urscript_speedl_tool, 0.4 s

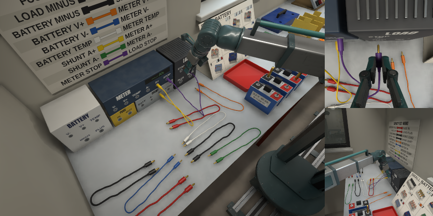R 90 544 636, -23 93 29, 78 0 62, 11. Base. Camera 700, -5 80 60, 100 6 0

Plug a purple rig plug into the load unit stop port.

speedl(in_tool([-0.007, 0.000, 0.035, 0.00, 0.00, 0.00]), a=5)
rq_move(255)
set_base([0.000, 0.000, 0.000])
